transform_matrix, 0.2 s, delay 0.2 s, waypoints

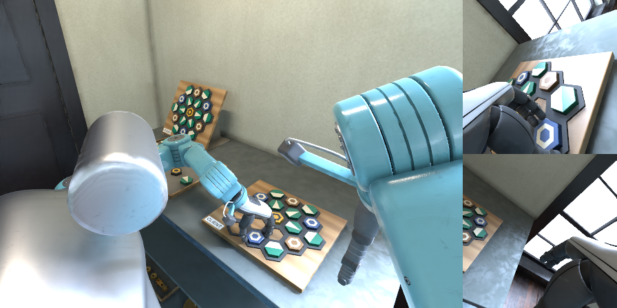R 482 -297 296, 0 0 -100, 100 0 0, 96, tips 15 -12 123, 21 106 124, 4 106 125. L 548 -7 37, 0 0 -100, -97 26 0, 48, tips 15 -15 125, 21 -78 125, 4 -78 125. Base. Camera 199 -374 550, 51 73 -46, 83 -56 3
right matrix: 0.000 1.000 0.000 0.482 1.000 0.000 0.000 -0.297 0.000 0.000 -1.000 0.296; gripper: 0.096; thumb: 0.015 -0.012 0.123; index: 0.021 0.106 0.124; middle: 0.004 0.106 0.125
left matrix: -0.256 -0.967 0.000 0.548 -0.967 0.256 -0.003 -0.007 0.003 0.000 -1.000 0.037; gripper: 0.048; thumb: 0.015 -0.015 0.125; index: 0.021 -0.078 0.125; middle: 0.004 -0.078 0.125
base: 0.000 0.000 0.000

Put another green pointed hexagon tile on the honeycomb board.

left matrix: -0.256 -0.967 -0.001 0.548 -0.967 0.256 -0.003 -0.007 0.003 0.000 -1.000 0.045; gripper: 0.049
